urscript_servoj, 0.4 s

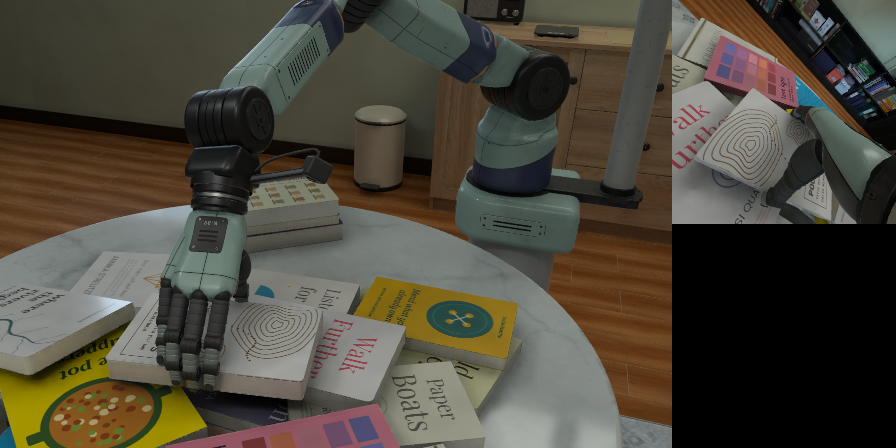R joints -42 64 52 61 -35 39 -20, 256 696 86, 0 -2 -100, -19 98 -2, 96, tips 14 -19 119, 21 116 117, 4 115 121, -12 116 115, -28 109 99. Camera -39 1197 505, 29 -85 -44, -94 -33 1
servoj([-0.7244, 1.1116, 0.9056, 1.0718, -0.6060, 0.6879, -0.3558])
rq_move(0)
set_thumb([0.014, -0.019, 0.119])
set_index([0.021, 0.116, 0.117])
set_middle([0.004, 0.115, 0.121])
set_ring([-0.012, 0.116, 0.115])
set_little([-0.028, 0.109, 0.099])

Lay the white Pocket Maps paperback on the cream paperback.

servoj([-0.7048, 1.0747, 0.9166, 1.0985, -0.5947, 0.7014, -0.3510])
set_thumb([0.013, 0.008, 0.125])
set_index([0.021, 0.102, 0.122])
set_middle([0.005, 0.099, 0.125])
set_ring([-0.012, 0.114, 0.116])
